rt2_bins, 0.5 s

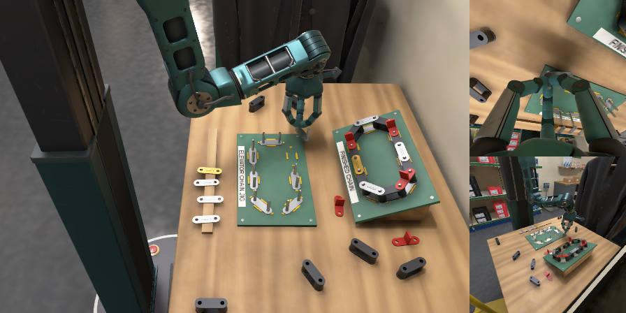R 390 140 59, 0 -9 -100, -15 -98 8, 2, tips 0 -7 152, 10 6 152, -8 4 152. Base. Camera 177 -681 752, 4 71 -70, 100 -5 1

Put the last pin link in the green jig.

0 118 106 127 127 127 76 255 128 128 128 128 128 128 129 129 128 128 128 128
